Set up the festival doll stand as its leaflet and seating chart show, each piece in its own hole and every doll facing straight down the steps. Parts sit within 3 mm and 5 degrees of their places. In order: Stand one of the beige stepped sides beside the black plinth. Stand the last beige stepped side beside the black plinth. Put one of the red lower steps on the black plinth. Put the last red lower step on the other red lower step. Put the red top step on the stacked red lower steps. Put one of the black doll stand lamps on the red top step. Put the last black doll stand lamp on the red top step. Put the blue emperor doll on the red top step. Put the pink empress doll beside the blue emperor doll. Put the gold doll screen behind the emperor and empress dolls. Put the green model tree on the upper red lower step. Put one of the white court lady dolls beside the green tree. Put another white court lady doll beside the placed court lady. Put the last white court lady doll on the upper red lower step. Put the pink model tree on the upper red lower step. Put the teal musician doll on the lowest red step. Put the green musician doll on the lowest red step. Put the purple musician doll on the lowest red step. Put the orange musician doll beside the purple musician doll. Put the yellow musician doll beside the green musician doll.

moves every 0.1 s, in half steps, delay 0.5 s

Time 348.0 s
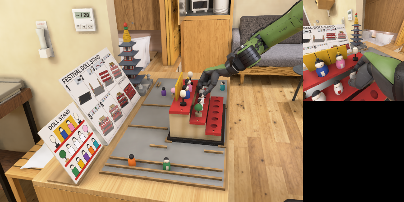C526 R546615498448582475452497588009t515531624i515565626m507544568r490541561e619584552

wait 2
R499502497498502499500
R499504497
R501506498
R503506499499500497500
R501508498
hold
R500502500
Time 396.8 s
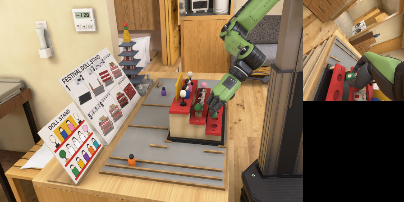C526 R550619458464589527437498422010t515529624i515564625m507544569r490541561e587570539

hold
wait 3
R500512500497504498500
R501520498495508494500t502506499
R501518498
R501506498497502498500
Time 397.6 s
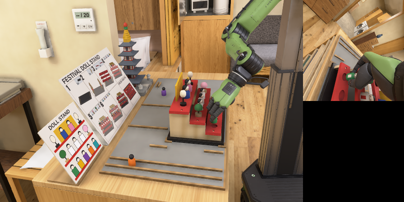C526 R550622458465590527438499421010t515529624i515564625m507544569r490541561e587570538

hold
hold
hold
hold
hold
R500500500503498499500
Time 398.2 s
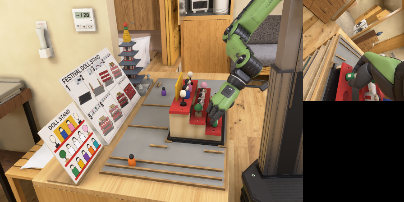C526 R550625458468591525435499424010t516529625i515564625m507544569r490541561e588571538

R498502499504496501500t500506499
R498504499
R500506500
R500506500
R500506500
hold
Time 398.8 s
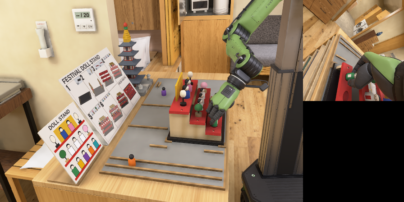C526 R550625458468591526436499423010t516529625i515564625m507544569r490541561e588571538

R501500498500500500500
hold
hold
hold
R502504501t500503499i501497499
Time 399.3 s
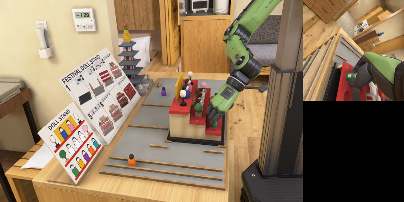C526 R550626458468591526437500422010t516529625i515564625m507544569r490541561e589572537

R502506501t500499500i500499500
Rt500498500i500502500
R500500500500500500500t500497500i499503500
R503494499t500497500i500504500
R508484496t500496500m500500501r500500501
R514466490502500501500t500498500i500502500m500500502r500499503
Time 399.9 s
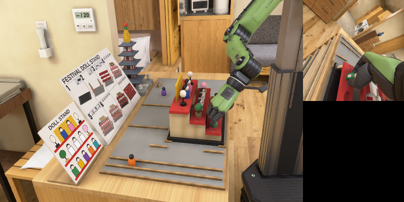C526 R550626458468591526437500422011t515529625i515564625m507544569r490541561e589572537

R516454487i500501500m500499504r500499504
R512466489502500501500
R505486496t500501500m499500502r500500502
Rm499500502
Rr500500501
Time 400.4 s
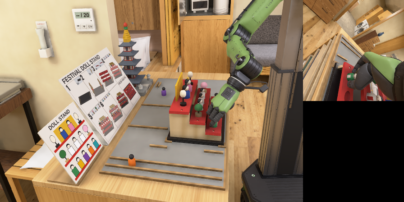C526 R551625457468591526437500422018t515524625i515568625m507544569r490541561e589572537

hold
hold
R496476495499506502500t500498500i500502500
R494448488501510503500
R492416483501514506500
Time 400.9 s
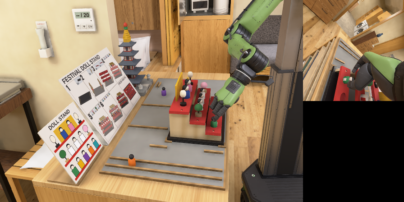C526 R553619455467590527437500423017t515524625i515569625m506543573r490540565e589571536

R496396485503518507500
R498386492501522506500
R500386500502522504500
R502392508503522502500
R502402511502520501500
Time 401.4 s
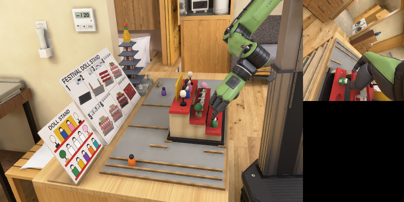C526 R552613454467590529433499426019t515523625i516571625m506543574r490540566e588570534

R504422512502518501500
R502442511502512501500
R503468507500506500500
hold
hold
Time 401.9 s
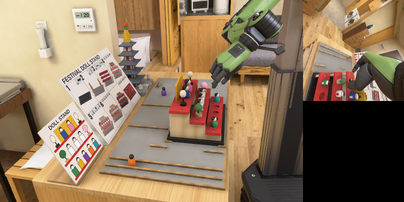C526 R552584454470588536421497439020t515522625i516571626m506543574r490540566e583564523

R499500502
hold
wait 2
R502498501500500500500
hold
hold
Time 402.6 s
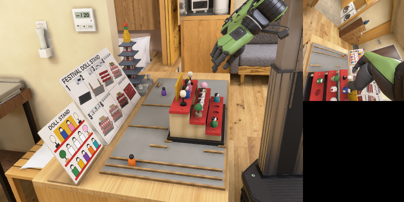C526 R553574455472588538416497445020t515522625i516571625m506543574r490540566e581560519

hold
B500500495
R500500500 B500500481
R499500502 B500500463
R498500503500502500500 B500500451
R497500505 B500500451
B500500464
B500500484
R505498493500498500500
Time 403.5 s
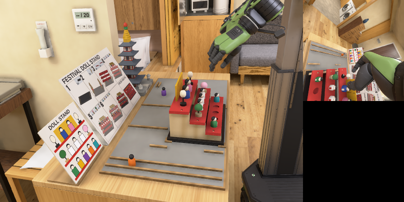C526 R548574462474588540414497450020t515522625i516571626m506543574r490540566e579560524

hold
hold
hold
R499500504
hold
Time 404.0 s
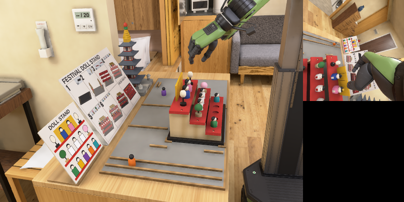C526 R538574478479588542409497460020t515522625i516571625m506543574r490540566e577560536

hold
R501500498
hold
hold
R485506497497498505500
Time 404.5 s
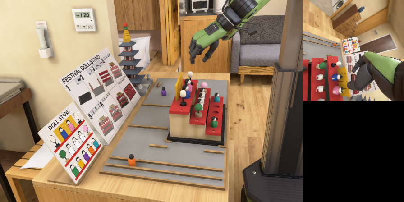C526 R539574477478588542409497459020t515522625i516571626m506543574r490540566e577560535

R464518489492494512500
R436532483486488517500
R414542477480480522500
R408544478477476523500
R414540480475472522500
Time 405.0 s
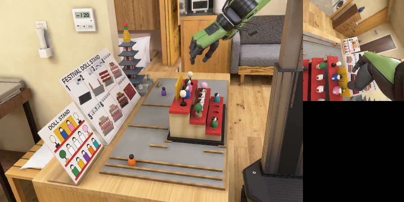C526 R538575477477588541409496458020t515522625i516571625m506543574r490540566e577560536

R425538482475468519500
R432538490475464515500
R441540501479464510500
R448540508479464505500
R456540518483464500500
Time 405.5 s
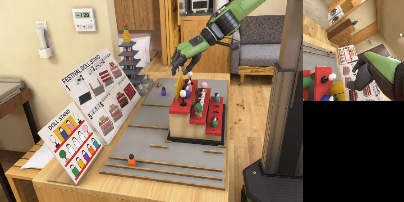C526 R519583472459588524418476448020t515522625i516571625m506543574r490540566e574557544

R465540529485464494500
R471540543487464491500
R476538556490466486500
R481536570494468481500
R484534584496470481500
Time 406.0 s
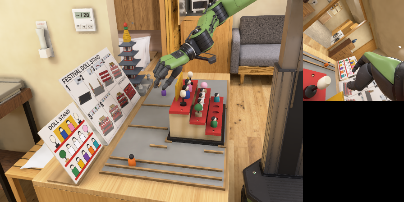C526 R502595470448585490442457431020t515522625i516571625m506543574r490540566e569548559

R486530597499472477500
R492520611501476474500
R495508620502480472500
R498498627505482472500
R500486626506486473500
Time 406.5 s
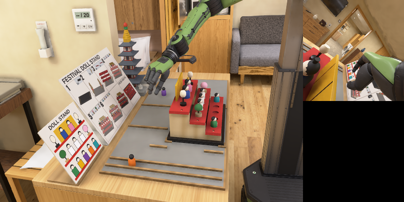C526 R496605485465589471458457420020t515522625i516571625m506543574r490540566e566538567

R503478616507490476500
R503482573506494485500
hold
R504500501
R502500497501500498500
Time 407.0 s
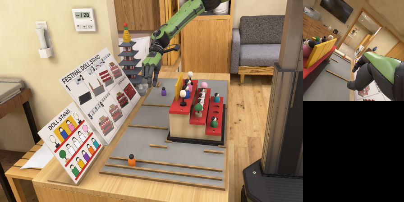C526 R495607516492595469464468412020t515522625i516571625m506543574r490540566e565532570

R501500498
hold
R501496513499500497500
R505488532503498492500
R508482556505498486500
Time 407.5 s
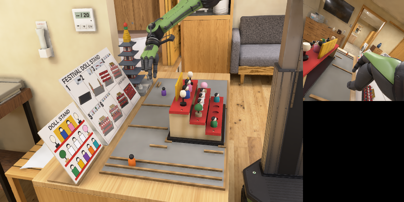C526 R496604526500596471464473411020t515522625i516571625m506543574r490540566e564531571

R510478567506498485500
R508484549
hold
R502498501501500498500
hold
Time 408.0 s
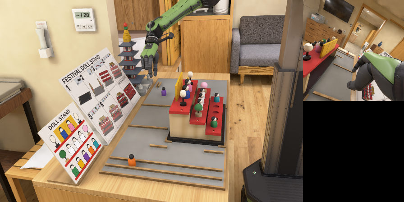C526 R497602532505596473463477410020t515522625i516571625m506543574r490540566e564530572

hold
R503496509501500498500
R507492525502500494500
R511488544502500489500
R515484559506502485500
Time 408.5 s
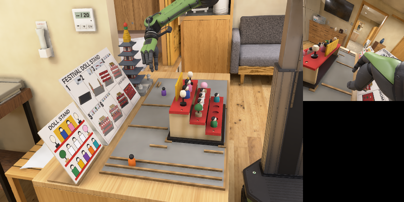C526 R498600538510596475463480409020t515522625i516571625m506543574r490540566e564529572

R518488568507508483500
R520498570508512481500
R517520563506518485500
R515546552505524489500
R512566532505526493500
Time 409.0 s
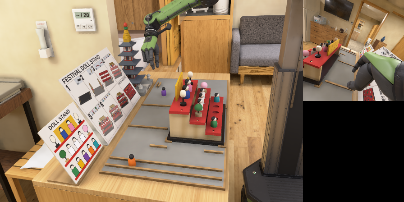C526 R500598546516596477461485409020t515522625i516571625m506543574r490540566e564529573

R510576514504526498500
R508576503504524501500
R508572498503524502500
R508562498502520501500
R508550498502518501500
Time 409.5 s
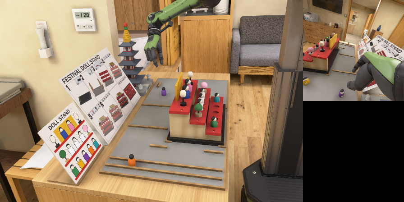C526 R504604560524595478446494416020t515522625i516571625m506543574r490540566e567532577

R504530498
R501512498502504501500
hold
hold
hold
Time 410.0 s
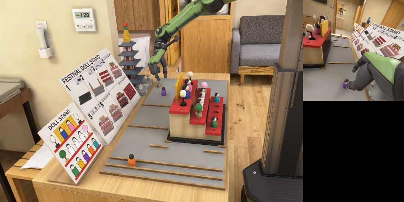C526 R507622561519595476430496428020t515522625i516571625m506543574r490540566e571538582

R500504500
R500516500e500518500
R500528500e500528500
R500528500e500530500
R500516500
hold
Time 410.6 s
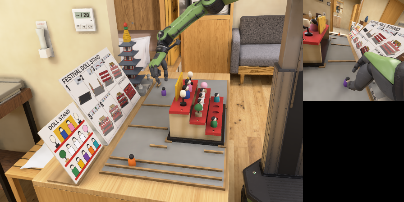C526 R507625561518595476428496430020t515522625i516571625m506543574r490540566e572540583

hold
hold
hold
R501510496498506499500
R502522489499512497500
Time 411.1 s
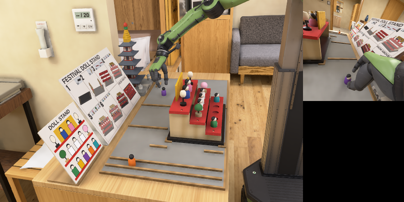C526 R507630561518595476428496431020t515522625i516571625m506543574r490540566e572545583

R505532489503510502500
R507536490507506507500
R505532493507504507500
R503522495504502505500
R501512498
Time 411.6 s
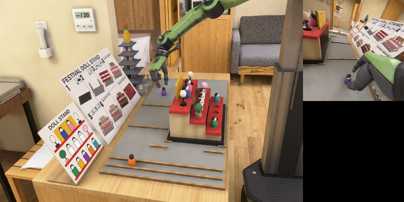C526 R507630560518595475427496432020t515522625i516571626m506543574r490540566e572545583

R500504500502500501500
R500500500
hold
hold
hold
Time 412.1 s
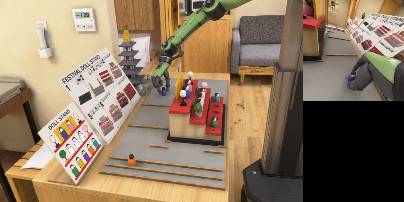C526 R508638558513597478423496436020t515522625i516571625m506543574r490540566e574547584

hold
Rt500507500i499495500
hold
Rt500507500i500495500
Rt500506500i501494500
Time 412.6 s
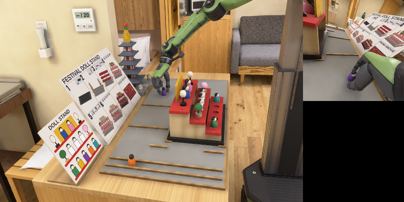C526 R508639558512597479423496436020t515522625i516571625m506543574r490540566e574548584

Rt500506500i501494500
Rt500504499i500497499
Rt500505498i500495498m500500498r500500498
Rm500500497r500500497
hold
Rm500500497r500500497
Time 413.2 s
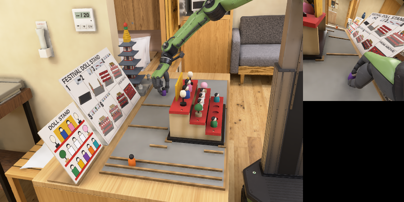C526 R508639558513597479423496436010t515530625i516566626m506543574r490540566e574548584

hold
hold
R500494500i500496499m500500498r500501499
R500480500e500482500
R500464500e500466500
R503454499e500456500
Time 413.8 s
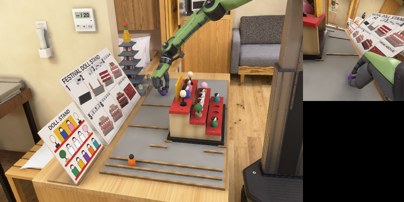C526 R508639558513597479423496436009t515530625i515565625m506543570r490540562e574548584

R503456499e502458501
R503470499e502470501
hold
R500498500
hold
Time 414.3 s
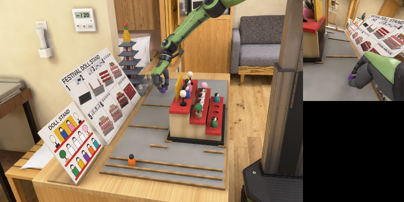C526 R508633558513597479423496436009t515530625i515565625m506543568r490541560e574542584

hold
hold
R499506487501510498500
R496514473505522496500
R497520459508534496500
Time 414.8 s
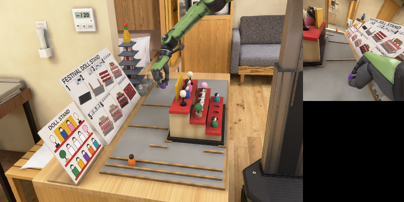C526 R508629558513597479423496436009t515530625i515565625m506543568r490541560e574538584

R502518451509542497500
R512514450509546497500
R525508454507546500500
R534504458505546503500
R542498463503546507500
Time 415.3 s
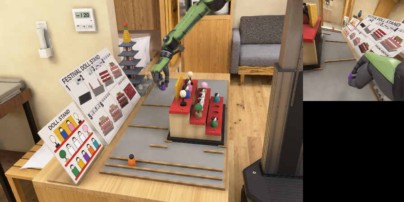C526 R507631554512597480415500447009t515530625i515565625m506543568r490541560e573536584

R551490472502546508500
R558482479499544512500
R568476489498542513500
R579472498495540514500
R589466505495540514500
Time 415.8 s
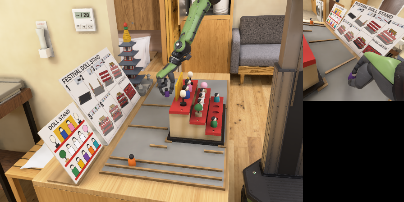C526 R512634543505598482402501481009t515530625i515565625m506543568r490541560e570529584

R597460511493538514500
R607452518494536513500
R612448524493536510500
R617450527495534504500
R614456528496530499500
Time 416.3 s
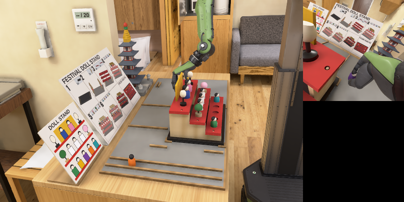C526 R531627539485597481403490523009t515530625i515565625m506543568r490541560e568522582

R614460525497526493500
R609464522498524489500
R589470515498518489500
R565476511498514492500
R535486505499508494500
